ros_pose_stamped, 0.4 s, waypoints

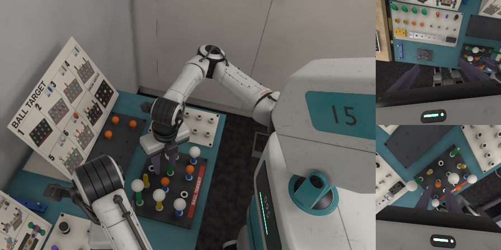R 371 -230 1023, 1 0 -100, -88 -48 -1, 42. L 470 59 1216, 0 0 -100, 0 -100 0, 128. Camera 374 313 1949, -7 -60 -80, -100 4 6
right_pose: {position: {x: 0.3713, y: -0.2302, z: 1.0226}, orientation: {x: -0.860, y: 0.510, z: -0.003, w: 0.001}}
right_gripper: {position: 0.0419}
left_pose: {position: {x: 0.4696, y: 0.0594, z: 1.2160}, orientation: {x: 1.000, y: 0.001, z: 0.000, w: 0.000}}
left_gripper: {position: 0.1280}

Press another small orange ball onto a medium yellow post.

right_pose: {position: {x: 0.4015, y: -0.2972, z: 1.0533}, orientation: {x: -0.860, y: 0.510, z: -0.003, w: 0.000}}
left_pose: {position: {x: 0.4697, y: 0.0592, z: 1.2160}, orientation: {x: 1.000, y: 0.001, z: 0.000, w: 0.000}}
